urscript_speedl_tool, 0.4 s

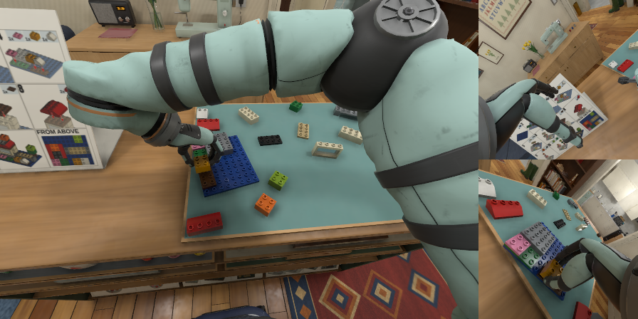R -67 298 241, 0 100 0, 94 1 34, 27, tips 14 18 104, 17 58 105, 4 58 105. L -322 15 210, 0 100 0, 14 0 -99, 81, tips 13 10 103, 18 -89 104, 3 -90 105. Base. Head -9 32. Camera 347, 4 77 64, 100 -5 0

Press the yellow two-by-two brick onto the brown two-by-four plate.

speedl(in_tool([0.002, 0.006, 0.001, -0.01, -0.01, -0.01]), a=5) # right
rq_move(215) # right
set_thumb([0.000, 0.000, 0.000]) # right
set_index([0.000, 0.000, 0.000]) # right
set_middle([0.000, 0.000, 0.000]) # right
speedl(in_tool([0.000, 0.000, 0.000, 0.00, 0.00, 0.00]), a=5) # left
rq_move(0) # left
set_thumb([0.000, 0.000, 0.000]) # left
set_index([0.000, 0.000, 0.000]) # left
set_middle([0.000, 0.000, 0.000]) # left
set_base([0.000, 0.000, 0.000])
set_head([0.00, 0.00])
